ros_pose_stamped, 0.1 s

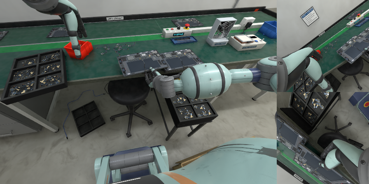R 566 -157 51, 99 14 5, 6 -5 -100, 0, tips 16 40 123, 22 53 126, 5 53 125, -13 51 122. L 487 109 274, 0 0 -100, -100 0 0, 96, tips 15 12 123, 21 -106 124, 4 -106 125, -13 -107 122. Camera 121 -13 466, 60 -10 -80, -17 -99 0
right_pose: {position: {x: 0.5665, y: -0.1574, z: 0.0505}, orientation: {x: -0.533, y: 0.438, z: -0.491, w: 0.532}}
right_gripper: {position: 0.0000}
right_thumb: {thumb_x: 0.0158, thumb_y: 0.0399, thumb_z: 0.1235}
right_index: {index_x: 0.0218, index_y: 0.0533, index_z: 0.1260}
right_middle: {middle_x: 0.0049, middle_y: 0.0528, middle_z: 0.1245}
right_ring: {ring_x: -0.0129, ring_y: 0.0514, ring_z: 0.1218}
left_pose: {position: {x: 0.4871, y: 0.1086, z: 0.2736}, orientation: {x: 0.707, y: -0.708, z: -0.001, w: 0.001}}
left_gripper: {position: 0.0960}
left_thumb: {thumb_x: 0.0150, thumb_y: 0.0120, thumb_z: 0.1231}
left_index: {index_x: 0.0211, index_y: -0.1056, index_z: 0.1242}
left_middle: {middle_x: 0.0040, middle_y: -0.1062, middle_z: 0.1253}
left_ring: {ring_x: -0.0126, ring_y: -0.1069, ring_z: 0.1215}

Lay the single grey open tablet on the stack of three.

right_pose: {position: {x: 0.5652, y: -0.2114, z: 0.0526}, orientation: {x: -0.528, y: 0.444, z: -0.499, w: 0.525}}
right_gripper: {position: 0.0004}
right_thumb: {thumb_x: 0.0197, thumb_y: 0.0748, thumb_z: 0.1045}
right_index: {index_x: 0.0187, index_y: 0.0296, index_z: 0.1143}
right_middle: {middle_x: 0.0050, middle_y: 0.0438, middle_z: 0.1200}
right_ring: {ring_x: -0.0115, ring_y: 0.0453, ring_z: 0.1191}
left_pose: {position: {x: 0.4868, y: 0.1085, z: 0.2737}, orientation: {x: 0.707, y: -0.708, z: 0.000, w: 0.000}}
